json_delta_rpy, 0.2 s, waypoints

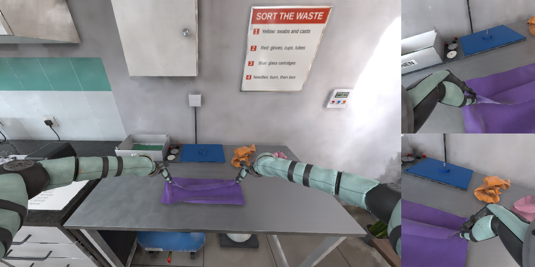R 578 -172 65, -14 48 -87, 94 -22 -27, 0, tips 13 32 105, 19 40 105, 3 39 105. L 570 166 63, -13 -48 -87, -94 -22 27, 0, tips 12 -33 105, 18 -42 105, 2 -39 105. Base. Head 1 27. Camera 110 2 600, 87 2 -50, 2 -100 0

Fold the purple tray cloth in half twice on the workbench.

{"right": {"position": {"x": 10.1, "y": -0.2, "z": -9.3}, "rotation": {"roll": 2.5, "pitch": 0.3, "yaw": -7.5}, "thumb": {"thumb_x": 1.9, "thumb_y": 21.9, "thumb_z": -8.9}, "index": {"index_x": -3.3, "index_y": -12.2, "index_z": -5.4}, "middle": {"middle_x": 1.3, "middle_y": -5.3, "middle_z": -3.1}}, "left": {"position": {"x": 9.1, "y": 0.5, "z": -9.2}, "rotation": {"roll": -2.5, "pitch": 0.7, "yaw": 7.5}, "grip": 0.01, "thumb": {"thumb_x": 2.0, "thumb_y": -21.9, "thumb_z": -9.1}, "index": {"index_x": -2.1, "index_y": 14.1, "index_z": -5.9}, "middle": {"middle_x": 1.8, "middle_y": 5.8, "middle_z": -3.3}}, "base": {"forward": -0.1, "left": 0.0, "turn_left": 0.0}, "head": {"pan": 0.1, "tilt": 0.1}}
